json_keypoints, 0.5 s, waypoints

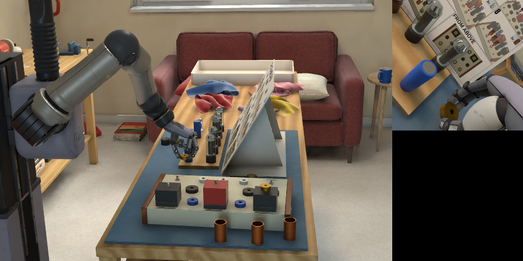R 391 145 66, 0 -1 -100, 100 6 0, 19, tips 13 24 104, 20 56 105, 5 56 105, -9 36 47. Base. Camera 664 -1568 718, -13 94 -31, 99 13 -3
{"arm": {"points": [391.8, 146.0, 186.0, 371.9, 143.9, 66.1, 410.8, 146.3, 65.9], "thumb": [12.7, 24.3, 103.7], "index": [20.3, 55.8, 105.5], "middle": [5.3, 55.9, 105.0], "ring": [-8.8, 35.5, 47.4]}, "base": [0.0, 0.0, 0.000]}

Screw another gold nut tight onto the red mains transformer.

{"arm": {"points": [418.3, 81.1, 289.0, 408.8, 72.7, 169.1, 427.1, 88.9, 169.0], "thumb": [13.7, 41.0, 98.8], "index": [18.9, 47.0, 103.1], "middle": [5.0, 46.8, 101.8], "ring": [-8.8, 35.6, 47.3]}, "base": [0.0, -0.1, 0.000]}
